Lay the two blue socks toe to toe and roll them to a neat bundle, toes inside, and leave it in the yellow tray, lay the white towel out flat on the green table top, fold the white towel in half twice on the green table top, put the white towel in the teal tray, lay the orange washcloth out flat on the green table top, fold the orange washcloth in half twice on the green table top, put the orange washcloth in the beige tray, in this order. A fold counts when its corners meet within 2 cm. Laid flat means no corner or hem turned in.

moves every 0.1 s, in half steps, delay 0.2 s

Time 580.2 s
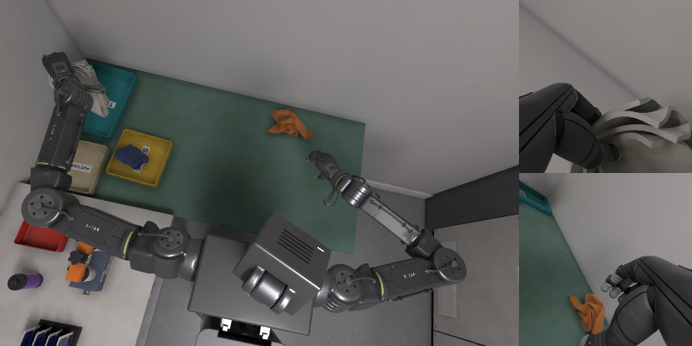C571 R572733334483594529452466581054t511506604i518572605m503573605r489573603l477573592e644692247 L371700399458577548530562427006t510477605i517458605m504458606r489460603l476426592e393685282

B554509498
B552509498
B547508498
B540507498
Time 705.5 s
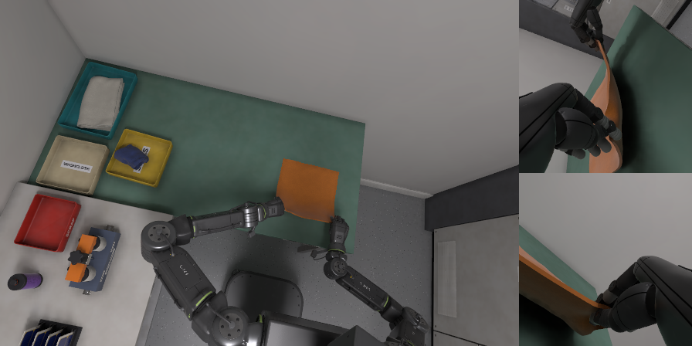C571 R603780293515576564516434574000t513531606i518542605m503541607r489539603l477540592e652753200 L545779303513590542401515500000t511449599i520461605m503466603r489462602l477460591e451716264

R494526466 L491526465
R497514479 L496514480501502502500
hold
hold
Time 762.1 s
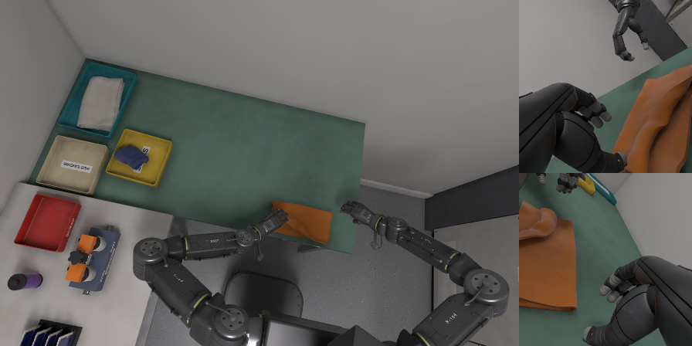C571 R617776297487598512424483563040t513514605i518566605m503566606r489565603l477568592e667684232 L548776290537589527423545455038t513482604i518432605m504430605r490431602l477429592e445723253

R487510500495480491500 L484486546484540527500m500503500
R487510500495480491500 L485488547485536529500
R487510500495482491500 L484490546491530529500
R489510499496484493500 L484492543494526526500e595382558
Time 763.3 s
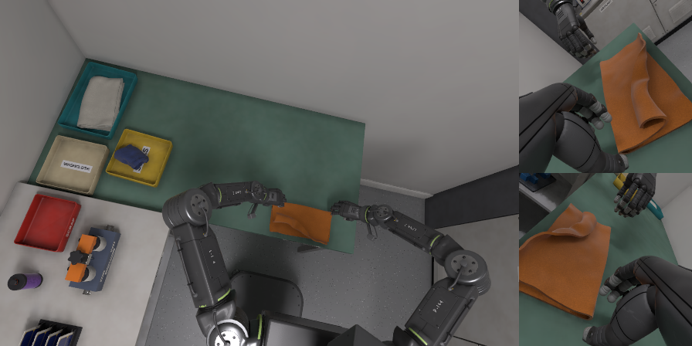C571 R611781298498600502407498537040t513514605i518566605m503566606r489565603l477568592e657684244 L543778307503600501400503499040t513487605i518434605m504434605r490434602l477432592e474681281

R495504497499494498500 L501506507501508507500
R497500497
hold
hold
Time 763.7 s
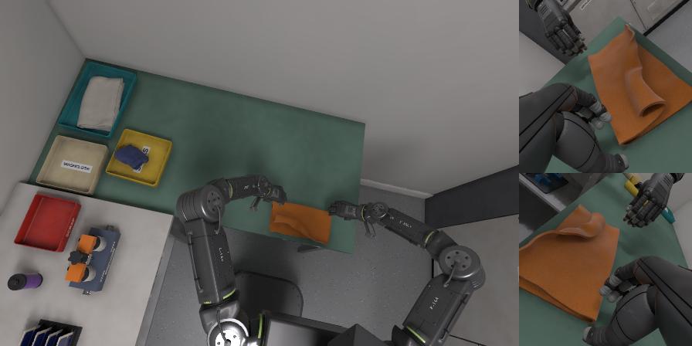C571 R609783297501600500405500532040t513514605i518566605m503566606r489565603l477568592e654684247 L543780310496600501400496508040t513487605i518434605m504434605r490434602l477432592e482681284

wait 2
R499508498 L499510498e497520503
R499520498e501524502 L497522497
R499528498 L496532495
R500530500e503538500 L496536495e495540504
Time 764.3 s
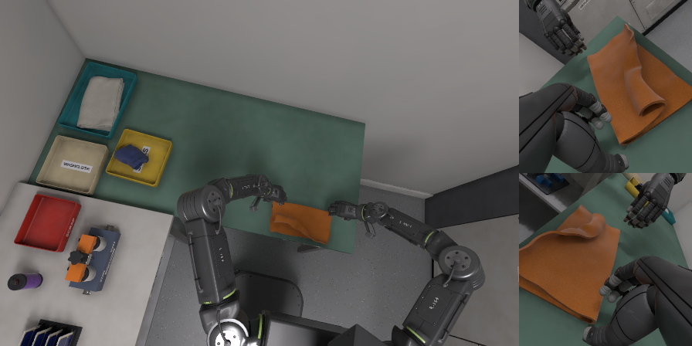C571 R609783298500600500405500531040t513514605i518566605m503566606r489565603l477568592e654685247 L543781310495600501400495509040t513487605i518434605m504434605r490434602l477432592e482682284

R502530499 L498538494
R502528499e504538499 L496536493e493542501
R500524497 L498530494
R500520497 L498522494
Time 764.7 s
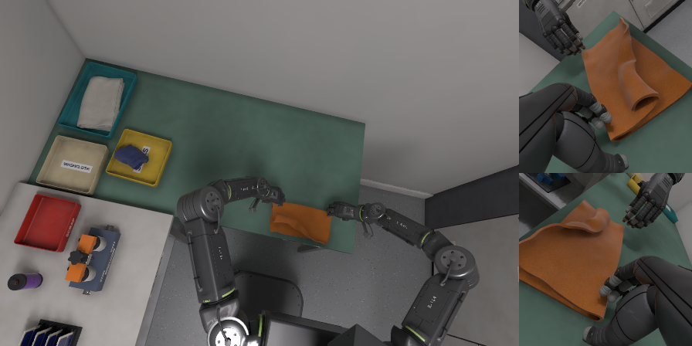C571 R609788298500600500405500531040t513514605i518566605m503566606r489565603l477568592e654689247 L543786310495600501400495509040t513487605i518434605m504434605r490434602l477432592e481687284

R499516498e503524497 L500516497e496524501
R499514498 L500514497
R500510500 L500508503
R501506504e500518497 L501504507e496520501
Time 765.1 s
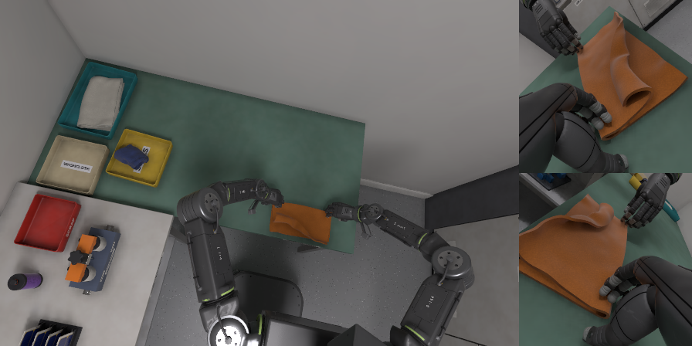C571 R609792298500600500405500531040t513514605i518566605m503566606r489565603l477568592e654694247 L543791309495600501400495509040t513487605i518434605m504434605r490434602l477432592e480692284

R504502507 L502500511
R502498509 L502500511
R504500507e500514500 L503500513e502518499
R502498509 L503500513
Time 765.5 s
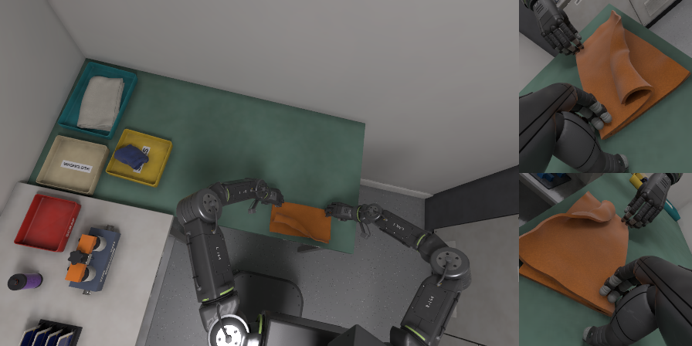C571 R610793299500600500405500531040t513514605i518566605m503566605r489565603l477568592e655696246 L543792311495600501400495509040t513487605i518434605m504434605r490434602l477432592e480694284

R502500509e502518496 L503498513
R502500509 L503498513e499520498
Rm501500499
hold
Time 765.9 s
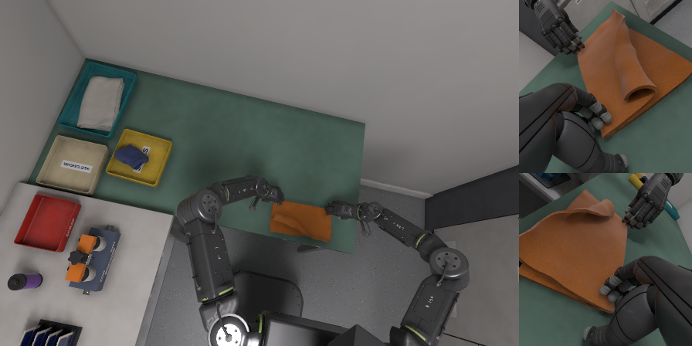C571 R610793300500600500405500531040t513514605i518566605m503566605r489565603l477568592e655698246 L543792313495600501400495509040t513487605i518434605m504434605r490434602l477432592e480696284

hold
R500498500
Rm499500501 L499500498
hold
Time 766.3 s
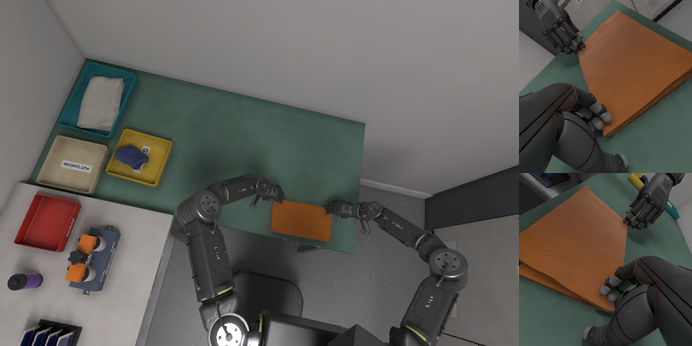C571 R610793301500600500405500531040t513514605i518566605m504566605r489565603l477568592e655699246 L544792314495600501400495509040t513487605i518434605m504434605r490434602l477432592e479698284

hold
R500480497t500498500i500502500m500501500r500502500l500502500e505492496 L500480497t500503500i500498500m500498500r500497500l500498500
R500460497t500492500i500507500m500508500r500508500l500507500e511482491 L502462499t500508500i500492500m500492500r500492500l500492500e492482499
R500448497t500487500i500512500m500514500r500513500l500511498e517478486 L502450499t500513500i500487500m500487500r500487500l500489498
R499448496500502500500t500483500i500516500m500517500r500516499l500513496 L500448497t500516500i500483500m500483500r500485500l500487496e479480494
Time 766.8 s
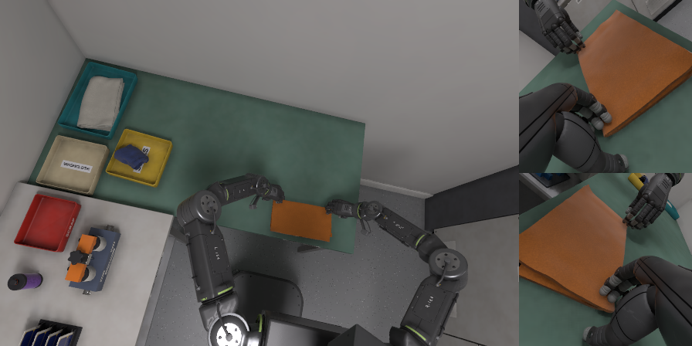C571 R610793301500600500405500531040t512513605i518566605m503566605r489566603l477568592e655699245 L544791314495600501400495509041t513488605i518434605m504434605r490433602l477431592e479698284

R498452494503510503500t500486499i500511500m500513499r500513499 L498452494500492494500t500513499i500490500r500488499l500491496
R499458490505518509500i500508500m500507500l499507497 L495458488501484486500i500494500
R501460483507524515500 L496460480501478480500r500497500
R503464476509528516500 L496462471500476479500
